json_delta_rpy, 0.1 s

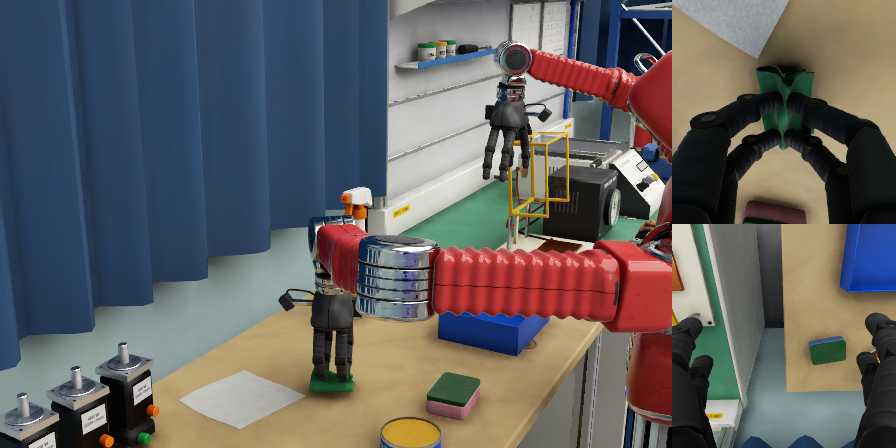R 495 -397 1127, 0 0 -100, 0 100 0, 126, tips 18 -74 147, 18 74 147, -18 74 147, -18 -74 147. L 563 221 887, 0 0 -100, 37 -93 0, 2, tips 18 9 146, 18 -8 146, -18 -9 147, -18 7 147. Camera -95 1300 1517, 50 -82 -28, -86 -52 0

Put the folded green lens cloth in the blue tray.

{"left": {"position": {"x": -0.2, "y": -1.1, "z": 8.7}, "grip": 0.00}}
